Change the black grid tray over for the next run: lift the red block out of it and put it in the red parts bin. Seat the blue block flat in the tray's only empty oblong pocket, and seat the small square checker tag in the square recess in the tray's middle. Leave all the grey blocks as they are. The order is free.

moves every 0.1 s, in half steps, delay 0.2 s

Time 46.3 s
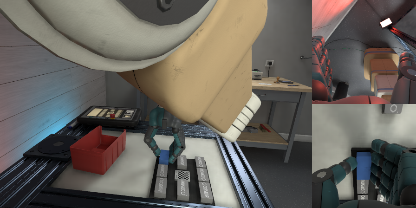C517 R513598421504600500599496489029t500471680i543526683m514526683r486526683l457526683e534529340 L299587321500600500579501562156t500597680i543407683m514407683r486407683l457407683e343537252

hold
hold
R501494494
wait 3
R499498494498500498500
R497502493497498495500
R497504493
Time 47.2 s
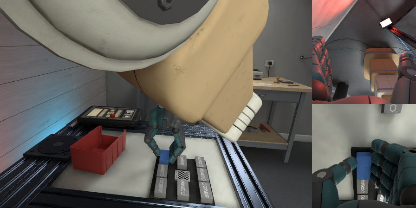C517 R513598421504600500599496489029t500471680i543526683m514526683r486526683l457526683e534529340 L300587321500600500579501562156t500597680i543407683m514407683r486407683l457407683e343537252

R499504496499500496500
R501504496
R499504496
hold
hold
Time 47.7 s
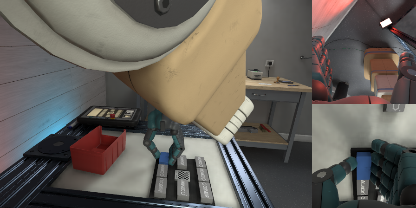C517 R513600421508600498599492489029t500471680i543526683m514526683r486526683l457526683e531530341 L299587321500600500579501562156t500597680i543407683m514407683r486407683l457407683e343537252

hold
R501500496t500507498i500496499m500496499r500496499l500496499
Rt500502500i500499500m500499500r500499500l500499500
Rt500499500i500501500m500501500r500501500l500501500
Rt500498500i500501500m500501500r500501500l500501500
Rt500497500i500502500m500502500r500502500l500502500
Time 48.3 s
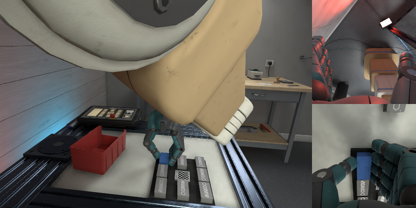C517 R513601421507600498599493489030t500471679i543527684m514527684r486527684l457527684e531530341 L299587321500600500579500562156t500597680i543407683m514407683r486407683l457407683e343537252

Ri500502500m500502500r500502500l500502500
Rt500497501
Rt500496501
hold
Rt500495501
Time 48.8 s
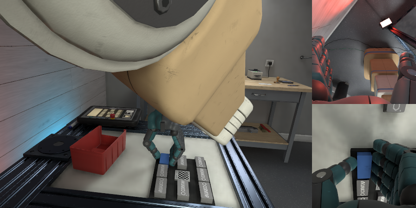C517 R513601421507600498599493489033t500471679i543530684m514530684r486530684l457530684e531530341 L300587321500600500579501562156t500597680i543407683m514407683r486407683l457407683e343536252

Rt500495501
Rt500495501
Rt500495501
R499496494t500493501i500502499m500502499r500502499l500502499
R499478494t500485501i500508499m500508499r500508499l500508499
R501456496t500483501i500513500m500513500r500513500l500513500
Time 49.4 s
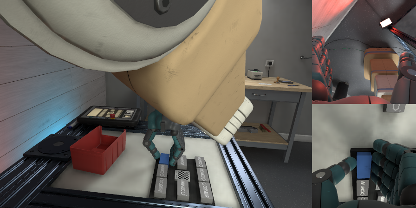C517 R513601421507600498599493489035t500469679i543530684m514530684r486530684l457530684e531530341 L300587321500600500579501562156t500597680i543407683m514407683r486407683l457407683e343536252

R501434494502500500500t500483500i500517500m500517500r500517500l500517500
R498424488502500502500t500482500i500518500m500518500r500518500l500518500
R496418477501500506500t500486500i500515500m500515500r500515500l500515500
R493418468501500508500i500510500m500510500r500510500l500510500
R493428466500500510500t500494500
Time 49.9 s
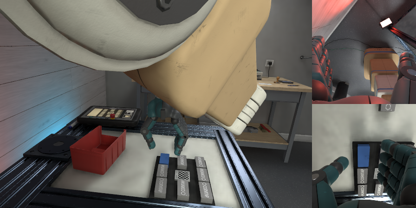C517 R512587419507600499599493489074t500449680i543549684m514549684r486549684l457549684e536525341 L300587321500600500579501562156t500597680i543407683m514407683r486407683l457407683e343537252

R495440471500500510500
R497464481
hold
R498496498
hold
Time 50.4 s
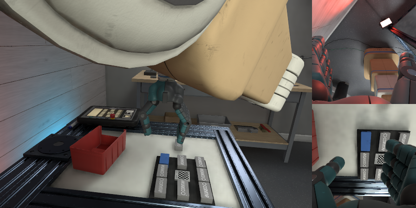C517 R510573413500600500599500489088t500442680i543556684m514556684r486556684l457556684e548513338 L299587321500600500579500562156t500597680i543407683m514407683r486407683l457407683e343536252

hold
hold
hold
hold
hold
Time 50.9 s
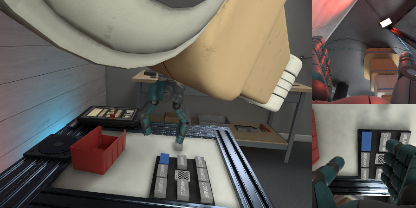C517 R510573413500600500599500489089t500441680i543556684m514556684r486556684l457556684e547513338 L300587321500600500579501562156t500597680i543407683m514407683r486407683l457407683e343537252

hold
hold
hold
hold
hold
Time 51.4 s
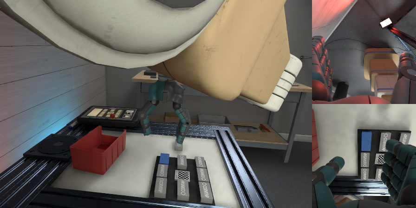C517 R510573414500600500599500489089t500441680i543556684m514556684r486556684l457556684e547513338 L300587321500600500579501562156t500597680i543407683m514407683r486407683l457407683e343536252

hold
hold
hold
hold
hold
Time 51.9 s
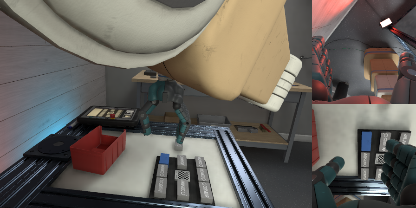C517 R510573414500600500599500489089t500441680i543556684m514556684r486556684l457556684e547513338 L300587321500600500579501562156t500597680i543407683m514407683r486407683l457407683e343536252

done
